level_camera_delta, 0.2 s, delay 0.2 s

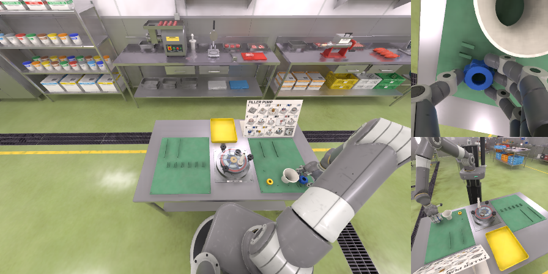R 644 878 323, 0 100 0, -27 0 96, 48, tips 0 -37 175, 30 16 178, 0 34 178, -30 20 178. Base. Camera 910, 0 80 60, 100 0 0

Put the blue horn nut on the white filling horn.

R500482500500500500485t500509499i500495499m500496499r500496499 B500500500
